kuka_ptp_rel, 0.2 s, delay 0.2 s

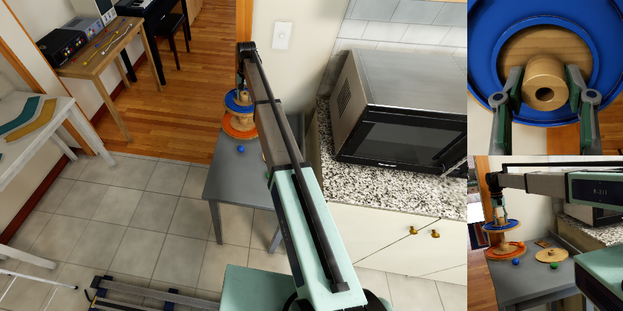R joints -18 91 219 227 0 -91 18, 914 278 190, 0 0 -100, 0 100 0, 43. Torso joints 693. Camera 28 182 894, 59 10 -80, 17 -99 0

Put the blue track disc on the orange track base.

PTP_REL {A1 0.00, A2 -0.25, A3 0.2, A4 0.2, A5 0.00, A6 0.25, A7 0.00}
GRIP(23.9)
